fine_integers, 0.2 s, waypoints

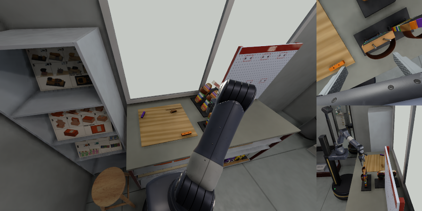R 491 -412 253, 7 -9 -99, -17 -98 8, 107. Base. Head -12 43. Camera 22 135 843, 72 -15 -68, -20 -98 0
49147,-41242,25292,30397,-2566,1238,10719,0,0,0,-2048,7493

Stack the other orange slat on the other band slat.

48330,-36734,23132,30214,-2969,1069,10719,-1,4,-1,-2044,7494
